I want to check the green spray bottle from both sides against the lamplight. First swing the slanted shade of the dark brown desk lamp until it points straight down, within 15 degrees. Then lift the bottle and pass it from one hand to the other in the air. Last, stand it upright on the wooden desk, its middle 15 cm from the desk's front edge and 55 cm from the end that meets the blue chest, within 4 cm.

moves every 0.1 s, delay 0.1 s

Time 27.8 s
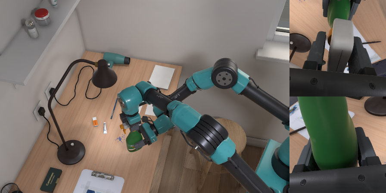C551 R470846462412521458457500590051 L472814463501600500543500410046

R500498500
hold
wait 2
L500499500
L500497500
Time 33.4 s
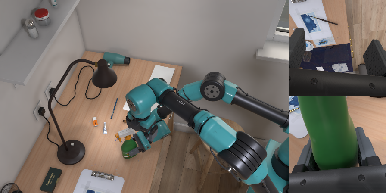C551 R462871466412521458457500590051 L485773429500600500581500441094

R500501500
R500501500
R500502500
hold
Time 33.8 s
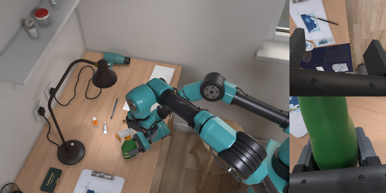C551 R462872466412521458457500590051 L485773429500600500581500441094

R500501500
R500501501
R500501501
R500501501
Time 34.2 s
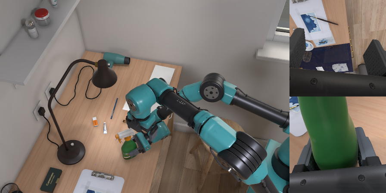C551 R462873466412521458457500590051 L485773429500600500581500441094

R501502500
R501502500
R501503499
R501504500
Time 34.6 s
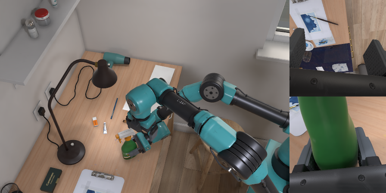C551 R462874466412521458457500590051 L485773429500600500581500441094

R500500500
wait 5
R501500499500500499534
hold
hold
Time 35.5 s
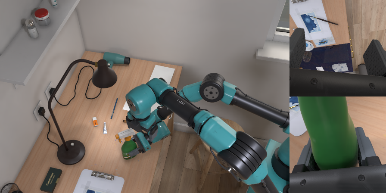C551 R462873466412521458457500590059 L485773429500600500581500441094

hold
hold
hold
R501500501
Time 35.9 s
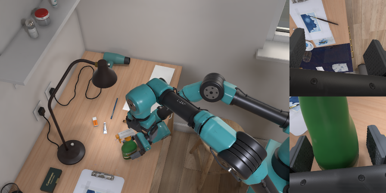C551 R462874466412522458457500590085 L485773429500600500581500441094

R503499502
R508498504
R514496506
R520494508500500500503
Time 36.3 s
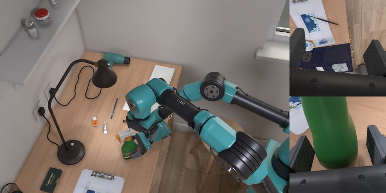C551 R465873467412522458457500590085 L485773429500600500581500441094

R524492510
R527489513500500501504
R528486513
R528484512500499500500
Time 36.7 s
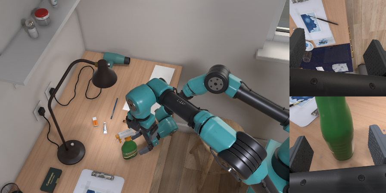C551 R475869473412521458457500590090 L485773429500600500581500441094

R526484512
R525483511500500500503
R524481510
R522480510
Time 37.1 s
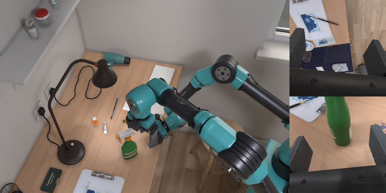C551 R487861478412521458457500590093 L485773429500600500581500441094

R518482509
R514485507
R509491503
R505495501
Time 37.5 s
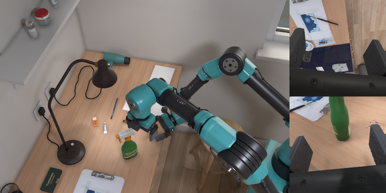C551 R494854482412521458457500590093 L485773429500600500581500441094

R502498501
hold
hold
hold
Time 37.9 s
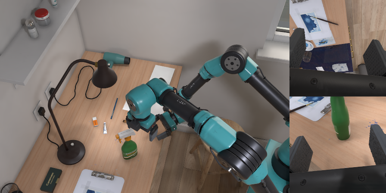C551 R495853482412521458457500590093 L485773429500600500581500441094

hold
hold
R499501500
hold
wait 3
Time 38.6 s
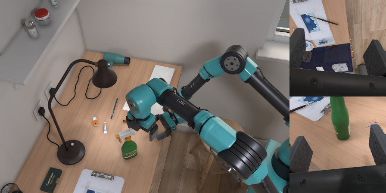C551 R495853482412521458457500590093 L485773429500600500581500441094

hold
hold
hold
hold
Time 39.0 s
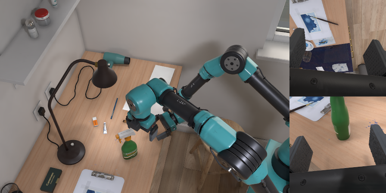C551 R495853482412521458457500590093 L485773429500600500581500441094

hold
hold
hold
hold
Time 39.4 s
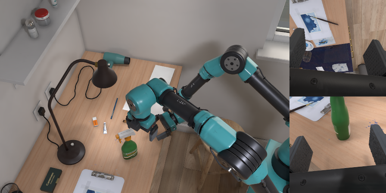C551 R495853482412521458457500590093 L485773429500600500581500441094

done
